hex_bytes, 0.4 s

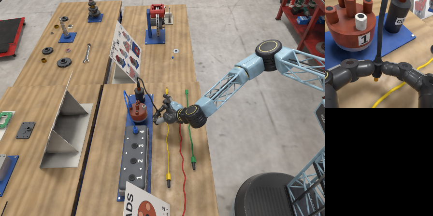R -55 1000 813, -63 54 55, 60 -11 79, 9, tips 0 -19 158, 30 95 176, 0 13 160, -30 99 175. Camera 1928, -3 77 64, 100 3 0

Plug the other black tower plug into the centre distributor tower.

83F80B7D9800800800FFF800800800800800800800800800800800800
